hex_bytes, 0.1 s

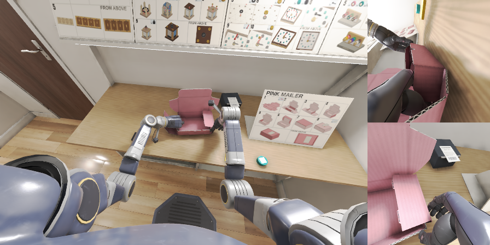R 182 628 421, -37 93 -6, 64 30 71, 42, tips 14 18 124, 21 75 125, 4 75 126, -13 76 122, -27 77 110. L -36 669 490, 18 71 68, -98 8 17, 0, tips 15 -43 122, 23 -55 125, 6 -53 124, -11 -43 56, -22 -42 51. Base. Camera 1472, 0 81 59, 100 0 0

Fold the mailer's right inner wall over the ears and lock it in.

800800800800800800B7D8008008008008008008008008008008008008008008008008008007E477F813FFF800800800800800800800800800800800800800800800800800800
